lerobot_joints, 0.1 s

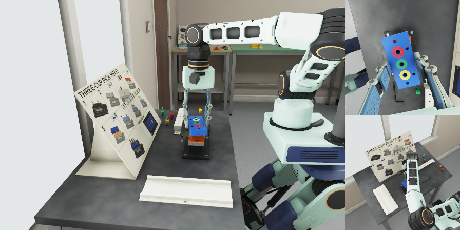R joints 93 -58 75 121 57 85 47, 382 118 962, 2 2 -100, 99 12 2, 52. Torso joints 280. Camera 389 923 1314, 9 -92 -38, -100 -8 -2
{"j1.pos": 93.0, "j2.pos": -58.1, "j3.pos": 75.3, "j4.pos": 120.8, "j5.pos": 56.9, "j6.pos": 84.9, "j7.pos": 46.6, "grip.pos": 37, "t1.pos": 280.0}

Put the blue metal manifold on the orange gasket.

{"j1.pos": 94.1, "j2.pos": -60.5, "j3.pos": 74.7, "j4.pos": 121.9, "j5.pos": 58.1, "j6.pos": 85.5, "j7.pos": 53.7, "grip.pos": 30, "t1.pos": 281.1}
